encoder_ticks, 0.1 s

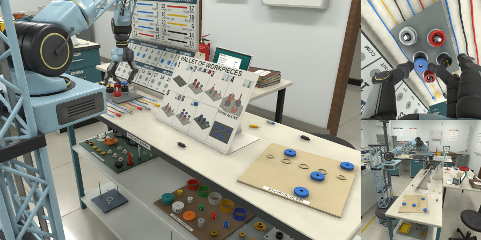R joints -13 62 39 80 -42 53 -81, 690 470 81, -2 1 -100, -81 59 2, 34, tips 0 -29 176, 30 97 176, 0 28 178, -30 97 176. Torso joints 581. Base. Camera -310 -841 566, 68 62 -41, 67 -74 -1
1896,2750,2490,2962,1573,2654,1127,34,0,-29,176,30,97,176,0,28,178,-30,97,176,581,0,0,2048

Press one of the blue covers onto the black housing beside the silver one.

1896,2753,2488,2964,1571,2649,1128,19,0,-22,174,30,97,176,0,18,175,-30,97,176,581,0,0,2048
